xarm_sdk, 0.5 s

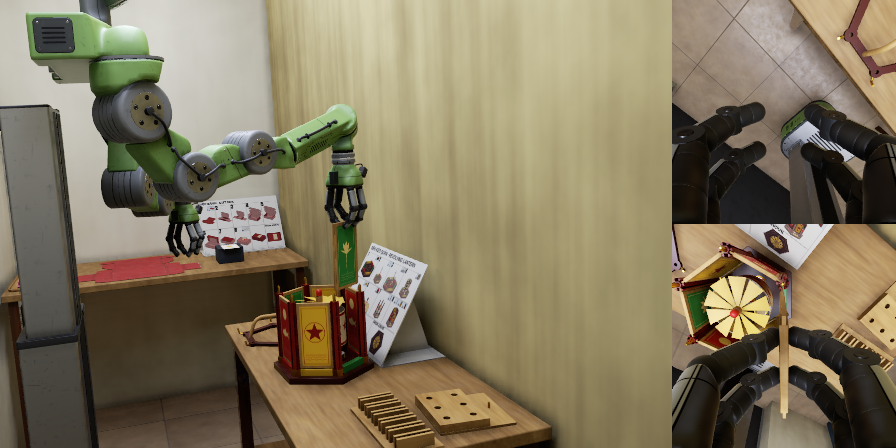R 588 82 403, 0 0 -100, 57 -82 0, 1, tips 18 -8 146, 18 9 146, -18 8 147, -18 -9 146. L 222 592 287, -1 0 -100, 71 -71 0, 30, tips 18 23 147, 18 -23 147, -18 -23 147, -18 23 147. Base. Camera 54 -1531 642, 30 94 -14, 95 -31 -6
right.set_servo_cartesian([587.6, 81.6, 402.8, -179.9, -0.1, 34.7])
right.set_gripper_position(9)
right.move_thumb(18.3, -8.4, 146.3)
right.move_index(18.4, 8.9, 146.4)
right.move_middle(-18.4, 8.1, 146.6)
right.move_ring(-18.4, -9.2, 145.8)
left.set_servo_cartesian([222.5, 592.0, 287.1, -179.9, 0.4, 44.9])
left.set_gripper_position(202)
left.move_thumb(18.4, 23.1, 146.9)
left.move_index(18.4, -22.8, 146.6)
left.move_middle(-18.4, -22.8, 146.6)
left.move_ring(-18.4, 22.8, 146.6)
base.move(0.0, 0.0, 0.0)

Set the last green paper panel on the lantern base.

right.set_servo_cartesian([588.8, 80.0, 381.5, -179.9, 0.0, 35.4])
right.set_gripper_position(0)
right.move_thumb(18.3, 5.5, 139.4)
right.move_index(18.4, -11.5, 135.9)
right.move_middle(-18.4, -11.9, 136.6)
right.move_ring(-18.4, 9.8, 135.8)
left.set_servo_cartesian([222.6, 591.7, 287.2, -180.0, 0.4, 44.9])
left.set_gripper_position(203)
left.move_thumb(18.4, 23.0, 147.1)
left.move_index(18.4, -23.2, 146.3)
left.move_middle(-18.4, -23.2, 146.3)
left.move_ring(-18.4, 23.2, 146.3)
base.move(0.1, 0.0, 0.0)
